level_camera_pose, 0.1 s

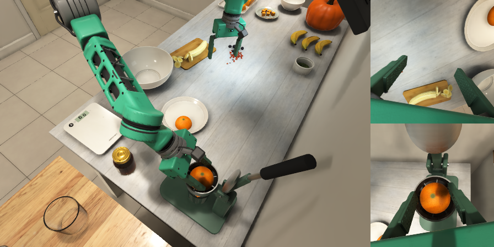R 63 579 238, 62 77 -17, -27 0 -96, 64. L 167 591 772, -5 100 -8, -97 -7 -25, 104. Base. Camera 1564, 2 82 58, 100 -2 0
R516645309562577483473500404064 L542648443495600492403493475104 B500500500

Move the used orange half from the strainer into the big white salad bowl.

R516646309562577482472500404040
